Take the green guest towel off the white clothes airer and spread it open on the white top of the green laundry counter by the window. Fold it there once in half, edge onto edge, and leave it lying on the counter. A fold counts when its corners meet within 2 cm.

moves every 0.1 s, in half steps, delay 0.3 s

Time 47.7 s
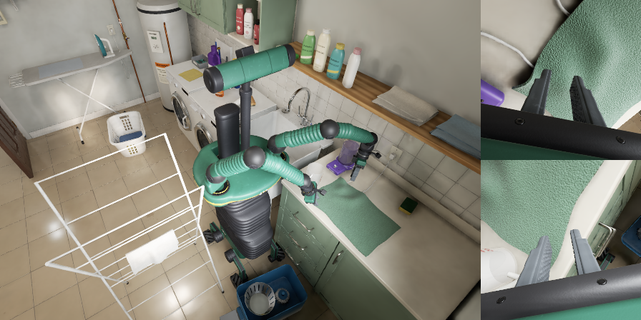C546 R605803461544588516478528407028e513694442 L666802501487597478466475409028e606703498

R509478473470476499500e502502504 L511482477507468496500
R510480469473476499500e506504500 L512482473508466497500
R512478467476474502500e507504501 L513480469508464497500
R513478466480472506500 L517478464508464497500
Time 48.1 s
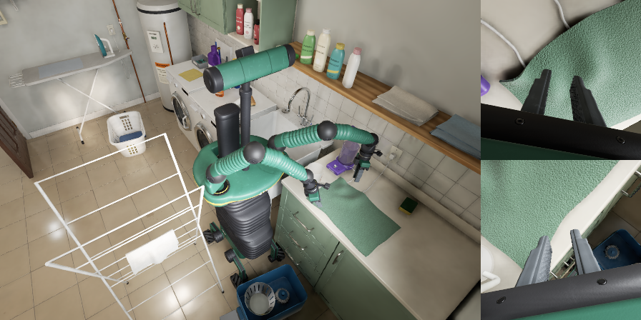C546 R607799455544590504495507400028e513692446 L669798497495598481488480403028e602701493

R515478464486468509500 L519478460507464498500
R516478460493468510500 L521480454506464500500
R517480458498468514500 L524480448506466500500
R517480458500468517500 L524480446506466500500
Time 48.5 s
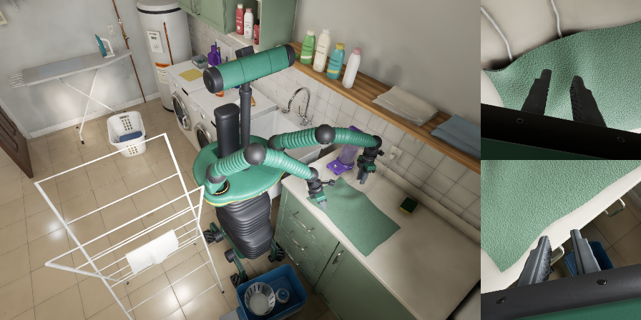C546 R611795448541591498515491401028e514693446 L672795490501599486514486402028e598702487

R517480458503468517500 L524478448504466501500
R517480458503468517500 L524478448504466501500
R516482460503468517500 L523480450504466501500
R508488474503478511500 L515486464503476500500
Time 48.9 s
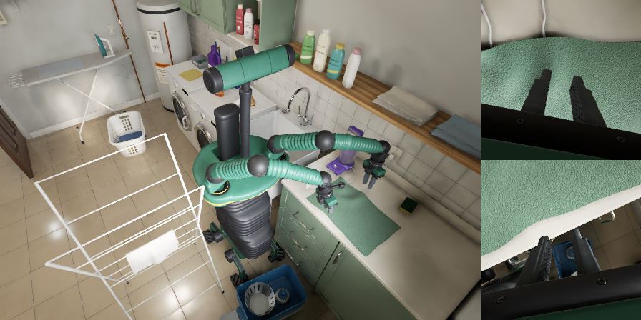C546 R614791439530595505538493408028e518701436 L678791479503600491538491408028e598706482

R501494490502490504500
L497494500
hold
hold
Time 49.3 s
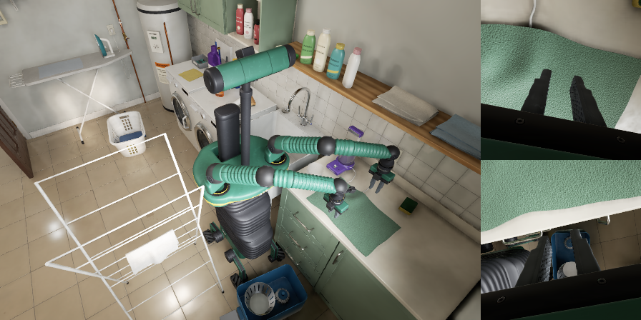C546 R618788432519597513555501417028e526714433 L682788470504600495556494417028e601712479

hold
hold
R497498500e506512497
Re504516490
